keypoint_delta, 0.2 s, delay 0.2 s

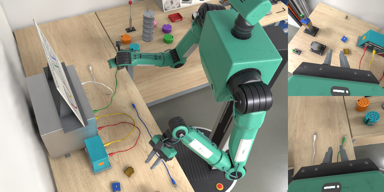R -125 1229 1194, -29 77 57, 90 1 44, 25. L 72 1152 532, -49 78 -39, -62 0 78, 25. Base. Camera 1327, 3 79 61, 100 -4 0

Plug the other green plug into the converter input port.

R484540544542500527550500500 L500500500 B500500500
